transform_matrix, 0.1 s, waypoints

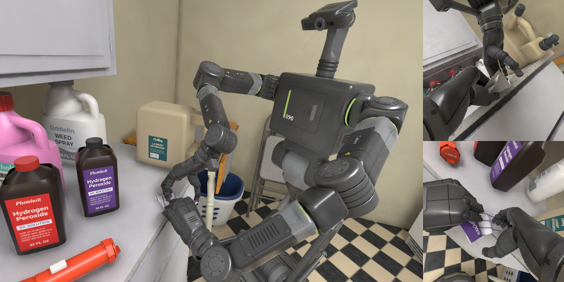R 521 -11 927, -5 1 -100, 84 -53 -5, 70, tips 15 4 125, 21 90 126, 5 89 125, -12 90 122, -28 92 108. L 561 27 918, 10 -81 -57, -7 57 -82, 0, tips 16 -39 125, 17 -53 126, 6 -44 69, -9 -40 61, -21 -40 55. Camera 765 478 1349, -51 -77 -38, -85 51 11
right matrix: 0.534 0.844 -0.053 0.521 0.845 -0.534 0.013 -0.011 -0.017 -0.052 -0.998 0.927; gripper: 0.070; thumb: 0.015 0.004 0.125; index: 0.021 0.090 0.126; middle: 0.005 0.089 0.125; ring: -0.012 0.090 0.122; little: -0.028 0.092 0.108
left matrix: -0.992 -0.069 0.101 0.561 -0.122 0.568 -0.814 0.027 -0.001 -0.820 -0.572 0.918; gripper: 0.000; thumb: 0.016 -0.039 0.125; index: 0.017 -0.053 0.126; middle: 0.006 -0.044 0.069; ring: -0.009 -0.040 0.061; little: -0.021 -0.040 0.055

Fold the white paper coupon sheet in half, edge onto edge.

right matrix: 0.532 0.844 -0.067 0.520 0.847 -0.532 0.021 -0.011 -0.018 -0.068 -0.997 0.932; gripper: 0.072; index: 0.021 0.089 0.126; middle: 0.005 0.092 0.126; ring: -0.012 0.089 0.122
left matrix: -0.993 -0.069 0.100 0.561 -0.122 0.568 -0.814 0.027 0.000 -0.820 -0.572 0.918; thumb: 0.015 -0.047 0.122; index: 0.018 -0.045 0.123; middle: 0.006 -0.044 0.066; ring: -0.010 -0.041 0.060; little: -0.021 -0.041 0.054
